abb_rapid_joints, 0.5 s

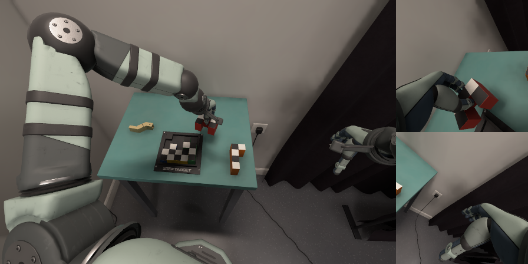R joints 152 39 46 127 57 0 -10, 466 -191 1080, 0 0 -100, 100 0 0, 81, tips 13 -10 103, 18 89 104, 3 90 105, -11 90 102. L joints 128 29 38 110 39 14 -17, 547 176 955, 1 -1 -100, -100 2 -1, 20, tips 14 -25 106, 19 -58 106, 3 -57 106, -8 -34 56. Torso joints 738. Base. Head 24 53. Camera 122 30 1463, 55 25 -80, 40 -91 0
T_ROB_R: MoveAbsJ [152.3,38.7,45.8,126.8,56.5,-0.2,-9.5], vmax, fine, tool0;
T_ROB_R: g_MoveTo 80.6;
T_ROB_R: Set_thumb [12.5,-10.3,103.3];
T_ROB_R: Set_index [17.8,89.0,104.3];
T_ROB_R: Set_middle [3.3,89.6,105.3];
T_ROB_R: Set_ring [-10.6,89.9,102.2];
T_ROB_L: MoveAbsJ [128.5,29.0,38.2,110.1,39.2,14.4,-17.3], vmax, fine, tool0;
T_ROB_L: g_MoveTo 19.9;
T_ROB_L: Set_thumb [14.0,-24.8,105.6];
T_ROB_L: Set_index [18.7,-57.8,106.2];
T_ROB_L: Set_middle [3.1,-56.8,105.5];
T_ROB_L: Set_ring [-8.4,-33.8,55.7];
Set_torso [738.1];
Set_base [0.0,0.0,0.0];
Set_head [23.9,52.6];

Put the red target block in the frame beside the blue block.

T_ROB_R: MoveAbsJ [152.3,38.7,45.8,126.7,56.6,-0.3,-9.6], vmax, fine, tool0;
T_ROB_L: MoveAbsJ [137.8,41.5,31.3,127.9,48.9,23.3,-5.4], vmax, fine, tool0;
T_ROB_L: g_MoveTo 4.9;
T_ROB_L: Set_thumb [14.0,-44.3,99.5];
T_ROB_L: Set_index [18.0,-49.3,104.3];
T_ROB_L: Set_middle [3.7,-47.1,101.7];
T_ROB_L: Set_ring [-8.4,-33.8,55.0];
